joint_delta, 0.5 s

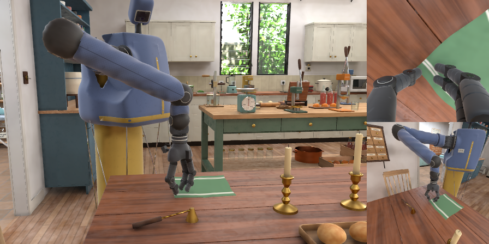R joints 99 53 -123 121 -65 -8 66, 591 -305 33, 1 0 -100, 0 100 0, 26, tips 0 -25 176, 15 24 178, -15 24 178. Torso joints 684. Camera 1308 -1169 464, -62 77 -16, 78 63 0

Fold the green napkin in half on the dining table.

R487498499493508490495501t500500500i500500500m500500500
